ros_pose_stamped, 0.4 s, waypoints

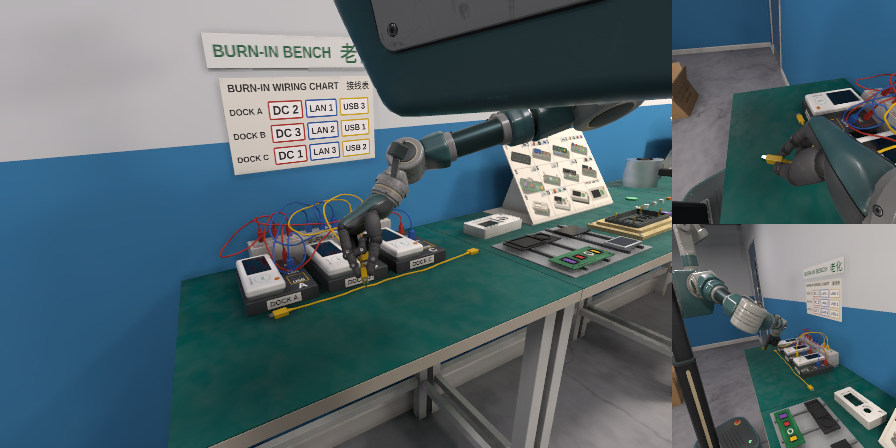R 330 -153 100, -43 36 -83, 76 63 -12, 0, tips 15 37 125, 16 57 127, 6 44 67, -10 40 60, -21 40 54. Base. Camera -6 211 345, 70 -64 -31, -69 -72 -7
pose: {position: {x: 0.3298, y: -0.1534, z: 0.1002}, orientation: {x: -0.421, y: -0.857, z: -0.070, w: 0.287}}
gripper: {position: 0.0000}
thumb: {thumb_x: 0.0148, thumb_y: 0.0372, thumb_z: 0.1251}
index: {index_x: 0.0164, index_y: 0.0573, index_z: 0.1267}
middle: {middle_x: 0.0064, middle_y: 0.0442, middle_z: 0.0672}
ring: {ring_x: -0.0097, ring_y: 0.0399, ring_z: 0.0598}
little: {little_x: -0.0212, little_y: 0.0398, little_z: 0.0541}
base: {forward: 0.0000, left: 0.0000, turn_left: 0.000}

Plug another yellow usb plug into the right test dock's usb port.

pose: {position: {x: 0.3105, y: -0.2245, z: 0.1351}, orientation: {x: -0.440, y: -0.865, z: 0.125, w: 0.206}}
thumb: {thumb_x: 0.0158, thumb_y: 0.0502, thumb_z: 0.1211}
index: {index_x: 0.0184, index_y: 0.0433, index_z: 0.1217}
middle: {middle_x: 0.0064, middle_y: 0.0452, middle_z: 0.0633}
ring: {ring_x: -0.0097, ring_y: 0.0409, ring_z: 0.0571}
little: {little_x: -0.0212, little_y: 0.0408, little_z: 0.0521}
base: {forward: 0.0001, left: -0.0001, turn_left: 0.000}
